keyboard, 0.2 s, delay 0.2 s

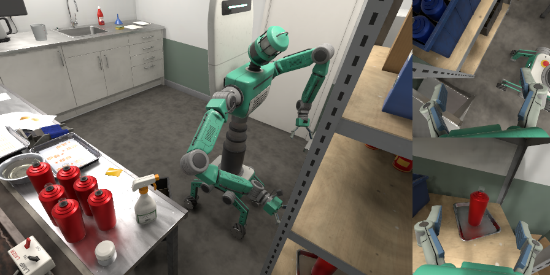R 447 889 662, 73 18 -66, -67 0 -74, 116. L 684 864 1288, 1 85 -53, -100 0 -3, 116. Base. Camera 1622, 4 57 82, 100 -7 0

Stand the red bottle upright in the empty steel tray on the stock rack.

esc
